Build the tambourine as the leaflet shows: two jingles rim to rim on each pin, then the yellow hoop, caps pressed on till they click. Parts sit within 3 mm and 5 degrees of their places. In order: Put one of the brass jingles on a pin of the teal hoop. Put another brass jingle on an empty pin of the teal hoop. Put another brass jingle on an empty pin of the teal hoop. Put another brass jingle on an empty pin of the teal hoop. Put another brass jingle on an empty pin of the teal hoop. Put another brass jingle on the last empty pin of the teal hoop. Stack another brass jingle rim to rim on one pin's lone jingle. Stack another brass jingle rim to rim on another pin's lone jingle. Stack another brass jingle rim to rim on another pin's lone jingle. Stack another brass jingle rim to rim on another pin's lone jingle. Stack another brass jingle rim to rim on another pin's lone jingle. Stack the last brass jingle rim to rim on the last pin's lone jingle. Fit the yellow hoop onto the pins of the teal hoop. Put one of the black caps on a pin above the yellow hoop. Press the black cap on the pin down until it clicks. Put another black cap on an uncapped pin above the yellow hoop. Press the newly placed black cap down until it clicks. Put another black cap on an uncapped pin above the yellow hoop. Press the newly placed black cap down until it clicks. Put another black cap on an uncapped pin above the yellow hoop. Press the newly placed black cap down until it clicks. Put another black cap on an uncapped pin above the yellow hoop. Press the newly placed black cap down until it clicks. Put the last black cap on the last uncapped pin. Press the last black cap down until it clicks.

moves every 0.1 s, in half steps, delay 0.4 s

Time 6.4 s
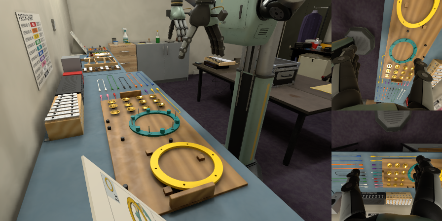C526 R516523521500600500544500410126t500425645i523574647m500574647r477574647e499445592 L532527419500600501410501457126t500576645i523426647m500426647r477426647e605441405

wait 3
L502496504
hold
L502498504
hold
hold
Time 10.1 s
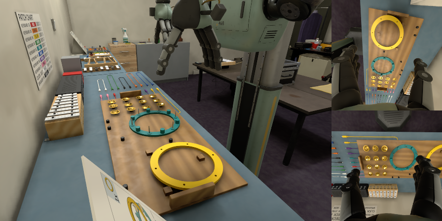C526 R499523468500600500544500410126t500425645i523574647m500574647r477574647e482445539 L516527366500600500410500457126t500576645i523426647m500426647r477426647e588440353

R502544504e497544498 L502544504e496544500
R501538503e498540499 L501538503e494540501
R502534501e501538498 L502532501e496536502
R503538502e501540498 L502536501e496540502
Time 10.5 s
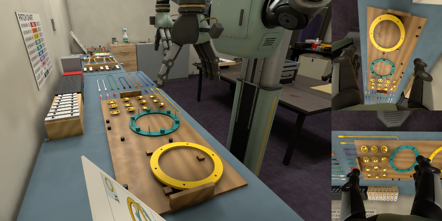C526 R499533468500600500544500410126t500425645i523574647m500574647r477574647e482452539 L516536366500600500410500456126t500576645i523426647m500426647r477426647e588448352

R503540502e499542497 L502540501e494542501
R501536503e498542499 L501536503e494540501
R501534503e500540500 L501534503e496538502
R502536501e501540498 L503534502e496540502
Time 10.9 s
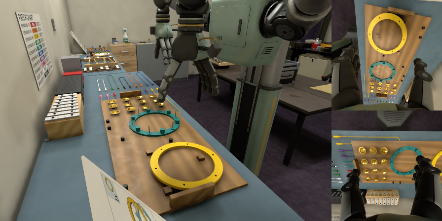C526 R499541468500600500544500410126t500425645i523574647m500574647r477574647e482461539 L516545366500600500410500457126t500576645i523426647m500426647r477426647e588456352

R503530502e503536499 L503530502e498538503
R502516501e503524499 L502516501e498524503
R502504501
hold
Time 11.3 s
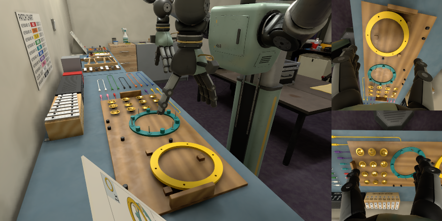C526 R499550468500600500544500410126t500425645i523574647m500574647r477574647e482470539 L516553366500600500410500456126t500576645i523426647m500426647r477426647e588465352

L502500504
hold
hold
Ri500502499r500502499
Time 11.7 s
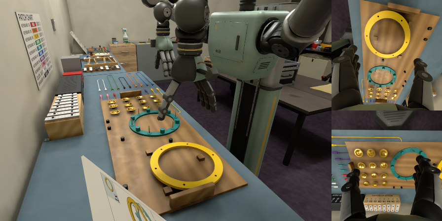C526 R499553468500600500544500410126t500425645i523574647m500574647r477574647e483475539 L516556366500600500410500456126t500576645i523426647m500426647r477426647e589470353

Ri500510496r500510496
Ri500517491r500517491
Ri500516491r500516491
Ri500516490r500516490
Ri500516489r500516489
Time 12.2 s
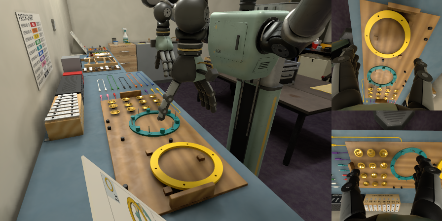C526 R499553468500600500544500410126t500425645i523574646m500574647r477574646e482475539 L516556366500600500410500457126t500576645i523426647m500426647r477426647e588470353

hold
hold
hold
R501506503500498500500t500504500m500497500
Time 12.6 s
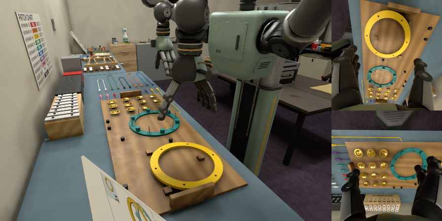C526 R499553468500600500544500410126t500425645i523591638m500574647r477591638e482475539 L516556366500600500410500457126t500576645i523426647m500426647r477426647e588470353

R501514503500496500500t500507500m500493500e503496499
R498524503500492500500t500510500m500490500e506490502
R495532504500488500500t500511500m500489500e504490500
R495544504500484500500t500510500m500490500e501494498
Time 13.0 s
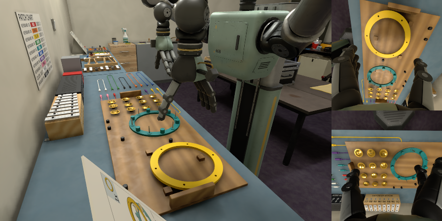C526 R499553468500600500544500410126t500424645i523602629m500574647r477602629e482475539 L516556366500600500410500457126t500576645i523426647m500426647r477426647e588470353

R494550506499482502500t500508500m500489500e500496496
R493552507499482502500t500506499m500489499e499502494
R491554506498482499500t500506499m500489499e493514493
R493554507498482499500t500506500m500489500
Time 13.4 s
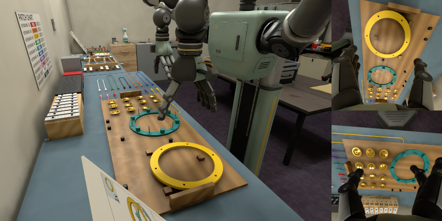C526 R498560469500600501550500414109t500435645i523603629m500562647r477603629e483473539 L516556366500600500410500457126t500576645i523426647m500426647r477426647e588470353

R495552508500482500500t500507500m500489500
R496546507499484502500t500508500m500489500
R495536504499486502500t500509500m500495500 L502498501
R496526502500490500500t500509500m500495500
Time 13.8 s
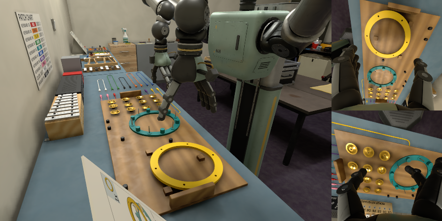C526 R496572469500600500562500421089t500443645i523603629m500549646r477603629e483474538 L516556366500600500410500456126t500576645i523426647m500426647r477426647e588470353

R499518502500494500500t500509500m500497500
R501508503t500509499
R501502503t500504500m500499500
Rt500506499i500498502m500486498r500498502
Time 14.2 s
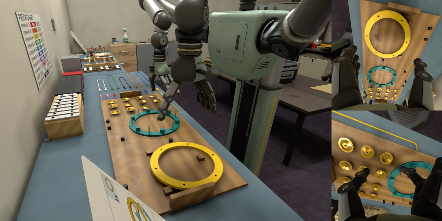C526 R495581470500600500570500429071t500451645i523603629m500539646r477603629e480479537 L516556366500600500410500457126t500576645i523426647m500426647r477426647e588470353

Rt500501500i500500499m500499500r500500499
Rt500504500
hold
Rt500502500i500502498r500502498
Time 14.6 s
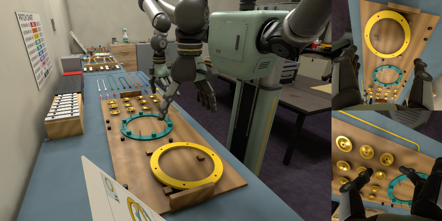C526 R494583470500600500572500430061t500458645i523603629m500537646r477603629e479481536 L516556366500600500410500456126t500576645i523426647m500426647r477426647e588470353

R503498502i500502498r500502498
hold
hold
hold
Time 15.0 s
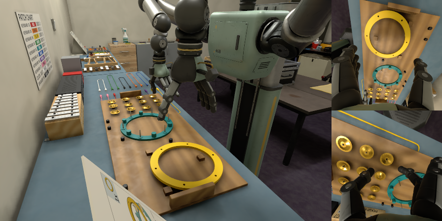C526 R494583470500600500572500430056t500462645i523599632m500535646r477599632e479481536 L516556366500600500410500456126t500576645i523426647m500426647r477426647e588470353

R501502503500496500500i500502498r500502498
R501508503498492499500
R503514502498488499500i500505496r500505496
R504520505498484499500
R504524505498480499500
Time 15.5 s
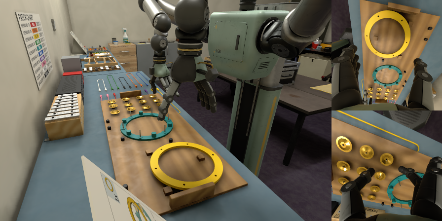C526 R495583470500600500571500430056t500462645i523598633m500535646r477598633e479481536 L516556366500600500410500457126t500576645i523426647m500426647r477426647e588470353

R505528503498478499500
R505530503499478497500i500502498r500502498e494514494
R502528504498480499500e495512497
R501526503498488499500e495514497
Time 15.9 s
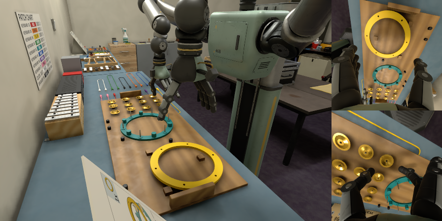C526 R495586471501600500577499437056t500462645i523599632m500535646r477599632e478483536 L516556366500600500410500457126t500576645i523426647m500426647r477426647e588470353

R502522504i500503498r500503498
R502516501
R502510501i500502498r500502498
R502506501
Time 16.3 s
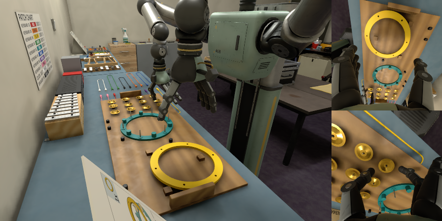C526 R495592471502600499587497450056t500462645i523601631m500535646r477601631e477486535 L516557366500600500410500456126t500576645i523426647m500426647r477426647e588470353

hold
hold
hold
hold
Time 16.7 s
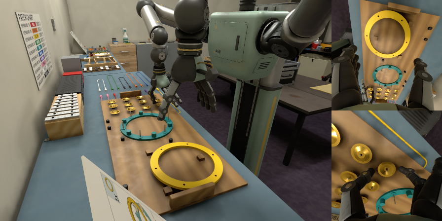C526 R495596471503600499587497451056t500462645i523602629m500535646r477602629e476488535 L516556366500600500410500457126t500576645i523426647m500426647r477426647e588470353

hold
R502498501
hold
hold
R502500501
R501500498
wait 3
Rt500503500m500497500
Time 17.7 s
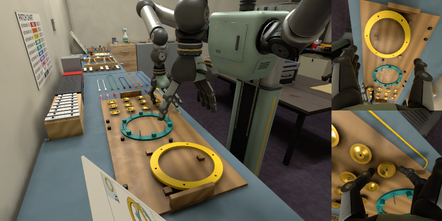C526 R495597471503600499587497451056t500462645i523603629m500535646r477603629e476489534 L516556366500600500410500457126t500576645i523426647m500426647r477426647e588470353

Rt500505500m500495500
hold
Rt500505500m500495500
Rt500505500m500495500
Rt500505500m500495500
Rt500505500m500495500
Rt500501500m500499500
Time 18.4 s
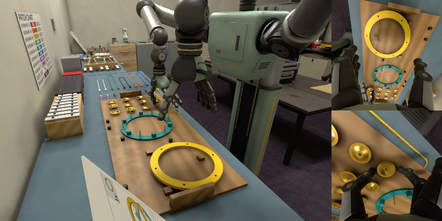C526 R495597471503600499587497451051t500464645i523603629m500533646r477603629e476489534 L516556366500600500410500457126t500576645i523426647m500426647r477426647e588470353

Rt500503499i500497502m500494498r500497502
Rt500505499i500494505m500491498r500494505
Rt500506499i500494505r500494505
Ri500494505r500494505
